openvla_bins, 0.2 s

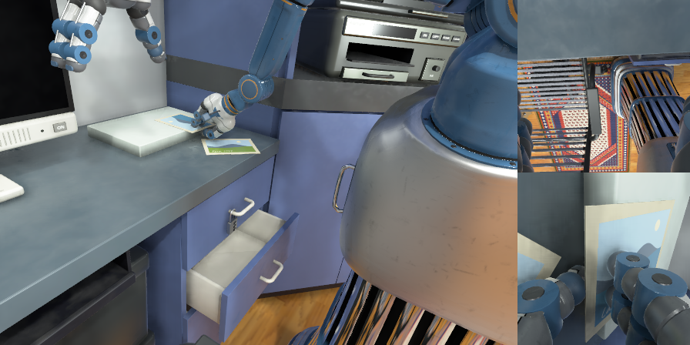R -162 -139 893, -72 34 60, -47 -88 -7, 7, tips 0 -18 118, 15 12 121, -15 12 121. L -198 -170 429, -11 89 45, 50 -34 79, 115, tips 0 72 116, 15 -71 117, -15 -71 117. Camera 1125, 10 -89 -45

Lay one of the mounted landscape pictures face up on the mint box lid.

129 129 128 125 130 124 18 128 126 128 128 129 127 128 129 127 128 128 128 128 128 128 255 128 128 128 128 128 128 128 128 128
